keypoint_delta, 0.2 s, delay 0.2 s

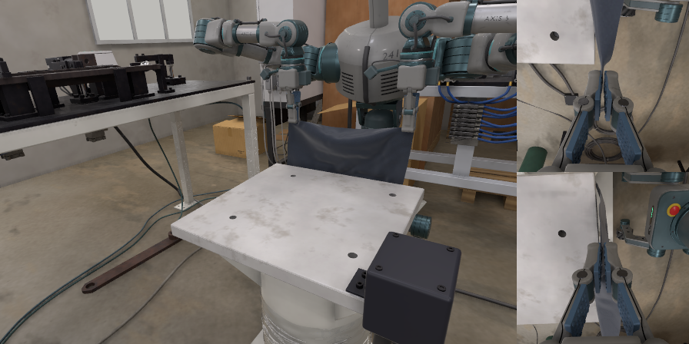R 90 183 880, 0 100 1, 58 -1 81, 2. L 337 182 707, 1 100 0, 59 -1 81, 2. Base. Camera 987, -2 36 93, 100 7 0

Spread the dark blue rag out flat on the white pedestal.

R462567445502500502497500494 L461567446496500495501500502 B500500500
